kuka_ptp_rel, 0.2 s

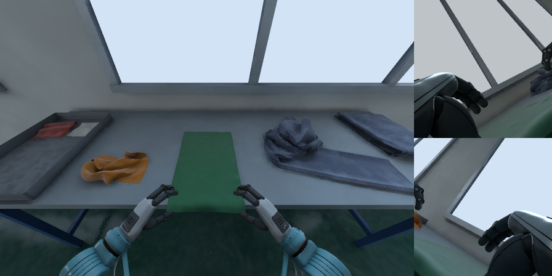R joints -18 36 -19 133 12 -1 18, 386 -108 57, 59 56 -58, 56 24 79, 58, tips 15 10 125, 21 83 126, 4 83 125. L joints -18 38 -17 133 15 0 16, 387 116 56, 59 -56 -59, -56 24 -79, 58, tips 15 -10 124, 21 -83 125, 4 -84 125. Torso joints 237. Base. Head 0 40. Camera 182 0 500, 77 0 -64, 0 -100 0

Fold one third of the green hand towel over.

R: PTP_REL {A1 -1.96, A2 -2.82, A3 -0.64, A4 -5.33, A5 -2.29, A6 8.88, A7 -2.26}
R: GRIP(64.0)
R: SET_thumb({thumb_x -0.1, thumb_y -3.2, thumb_z 0.2})
R: SET_index({index_x 0.0, index_y 2.7, index_z 0.1})
R: SET_middle({middle_x 0.0, middle_y 3.3, middle_z 0.0})
L: PTP_REL {A1 -1.73, A2 -2.58, A3 -0.97, A4 -5.10, A5 -2.21, A6 8.59, A7 -2.17}
L: GRIP(63.2)
L: SET_thumb({thumb_x -0.2, thumb_y 2.7, thumb_z 0.2})
L: SET_index({index_x 0.0, index_y -2.2, index_z 0.0})
L: SET_middle({middle_x 0.0, middle_y -1.7, middle_z 0.0})
